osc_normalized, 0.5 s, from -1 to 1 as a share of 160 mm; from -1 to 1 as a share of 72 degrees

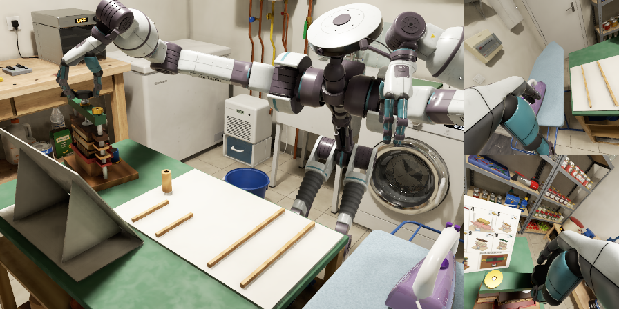R 747 -607 286, 0 0 -100, 66 -75 0, 49, tips 21 22 153, 34 91 155, 8 92 154. L 515 252 285, 0 0 -100, -94 -34 0, 119, tips 21 14 152, 30 -130 154, 6 -130 154. Camera 1583 394 684, -78 -44 -44, -50 87 3

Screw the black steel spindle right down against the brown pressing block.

[-0.004, 0.004, -0.002, -0.002, 0.003, 0.735, -0.03, 0.000, -0.033, 0.000, 0.000, 0.041, 0.000, 0.000, 0.048, 0.000, -0.001, 0.001, 0.000, 0.000, 0.000, 0.000, -1.00, 0.000, 0.000, 0.000, 0.000, 0.000, 0.000, 0.000, 0.000, 0.000]
